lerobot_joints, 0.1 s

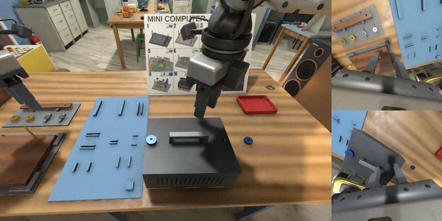R joints 115 40 -93 120 -67 92 40, 338 -118 158, 0 0 -100, 64 -77 0, 38. L joints 120 63 -107 106 -74 96 8, 409 300 147, 0 0 -100, -57 -82 0, 44. Torso joints 380. Base. Head -6 45. Camera 121 -8 371, 71 -7 -70, -10 -100 0
{"right_j1.pos": 114.6, "right_j2.pos": 40.1, "right_j3.pos": -92.7, "right_j4.pos": 119.9, "right_j5.pos": -67.0, "right_j6.pos": 91.9, "right_j7.pos": 39.8, "right_grip.pos": 34, "left_j1.pos": 120.1, "left_j2.pos": 62.6, "left_j3.pos": -107.0, "left_j4.pos": 106.2, "left_j5.pos": -74.2, "left_j6.pos": 96.2, "left_j7.pos": 7.7, "left_grip.pos": 40, "t1.pos": 380.1, "forward.pos": 0.0, "left.pos": 0.0, "turn_left.pos": 0.0, "pan.pos": -5.6, "tilt.pos": 44.6}

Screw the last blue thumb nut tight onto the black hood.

{"right_j1.pos": 112.4, "right_j2.pos": 45.3, "right_j3.pos": -91.9, "right_j4.pos": 121.8, "right_j5.pos": -69.3, "right_j6.pos": 93.4, "right_j7.pos": 12.6, "right_grip.pos": 34, "left_j1.pos": 120.2, "left_j2.pos": 62.6, "left_j3.pos": -107.0, "left_j4.pos": 106.2, "left_j5.pos": -74.1, "left_j6.pos": 96.3, "left_j7.pos": 7.7, "left_grip.pos": 40, "t1.pos": 379.7, "forward.pos": 0.0, "left.pos": 0.0, "turn_left.pos": 0.0, "pan.pos": -5.6, "tilt.pos": 44.6}
